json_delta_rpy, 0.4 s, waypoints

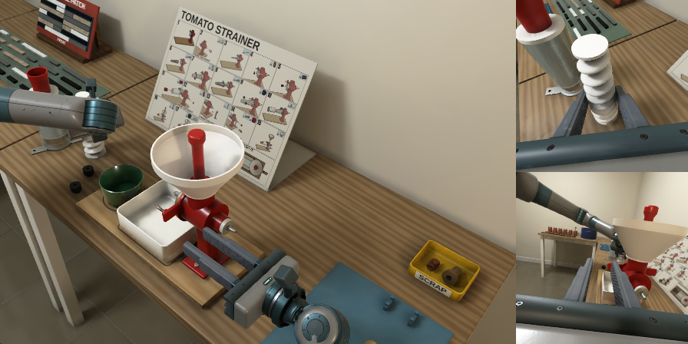R 487 -54 218, 0 100 -1, 100 0 0, 35. L 657 549 75, 27 73 -63, 94 -35 0, 51. Base. Camera 93 -508 888, 58 49 -65, 65 -76 2

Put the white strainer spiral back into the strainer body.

{"right": {"position": {"x": 0.0, "y": 0.1, "z": 0.0}}, "left": {"position": {"x": -0.1, "y": -1.1, "z": 19.1}, "rotation": {"roll": -0.4, "pitch": 0.1, "yaw": 0.1}, "grip": 0.32}, "base": {"forward": 0.1, "left": 0.0, "turn_left": 0.0}}
